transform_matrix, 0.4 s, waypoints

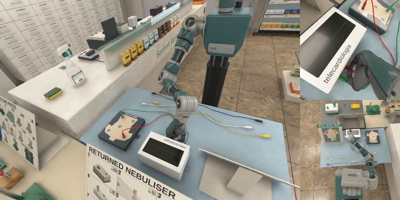R 594 -28 31, 18 44 -88, 12 -90 -42, 0, tips 18 38 106, 19 57 108, 7 45 63, -10 43 56, -22 42 51. Base. Camera 965 116 669, -61 -45 -66, -51 85 -12
matrix: 0.977 0.122 0.178 0.594 0.032 -0.897 0.440 -0.028 0.213 -0.424 -0.880 0.031; gripper: 0.000; thumb: 0.018 0.038 0.106; index: 0.019 0.057 0.108; middle: 0.007 0.045 0.063; ring: -0.010 0.043 0.056; little: -0.022 0.042 0.051
base: 0.000 0.000 0.000

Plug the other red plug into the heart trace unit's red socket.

matrix: 0.976 0.123 0.178 0.599 0.032 -0.897 0.441 -0.028 0.214 -0.425 -0.880 0.031; thumb: 0.022 0.054 0.095; index: 0.022 0.042 0.098; middle: 0.007 0.044 0.063; ring: -0.010 0.043 0.055; little: -0.021 0.041 0.051
